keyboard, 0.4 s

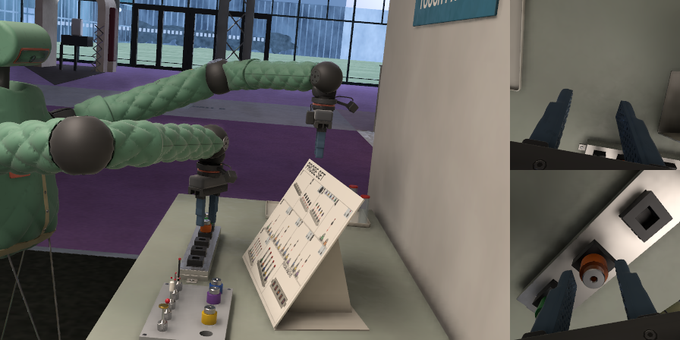R -91 463 1690, 0 100 0, -55 0 -84, 40. L 202 283 1834, 0 100 0, -4 0 -100, 46. Base. Camera 1375, 1 19 98, 100 -8 0

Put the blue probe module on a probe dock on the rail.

R> d9 r38 s58
